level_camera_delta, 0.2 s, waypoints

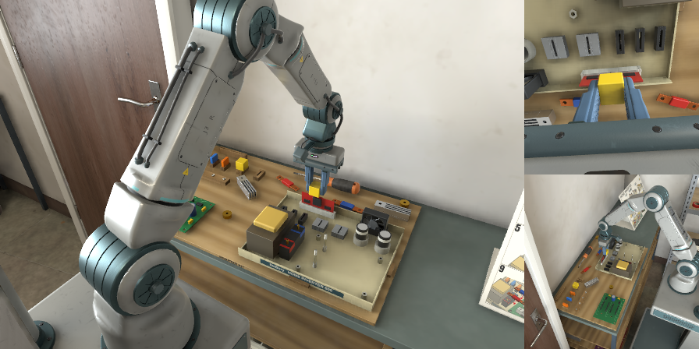R 122 599 791, 0 100 0, -86 0 50, 27. Base. Camera 702, -1 57 82, 100 2 0

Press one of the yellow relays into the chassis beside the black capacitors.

R554524432499500500473 B500500500
